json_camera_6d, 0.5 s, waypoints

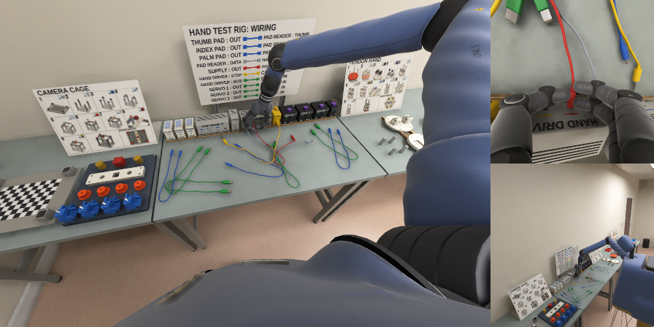R 47 -187 881, -25 60 76, -92 9 -37, 4, tips 0 -14 158, 15 11 160, -15 13 160. Base. Head -12 52. Camera 617, 0 -61 -79
{"arm": {"position": [0.047, -0.187, 0.881], "rotation": [0.295, 0.794, -0.532, -0.923, 0.094, -0.372], "gripper": 0.004, "thumb": [0.000, -0.014, 0.158], "index": [0.015, 0.011, 0.160], "middle": [-0.015, 0.013, 0.160]}, "base": [0.000, 0.000, 0.000], "head": [-0.208, 0.907]}

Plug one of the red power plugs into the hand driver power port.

{"arm": {"position": [0.045, -0.193, 0.885], "rotation": [0.293, 0.794, -0.532, -0.924, 0.092, -0.371], "gripper": 0.000, "thumb": [0.000, -0.008, 0.155], "index": [0.015, 0.005, 0.157], "middle": [-0.015, 0.006, 0.157]}, "base": [0.000, 0.000, 0.000], "head": [-0.208, 0.907]}
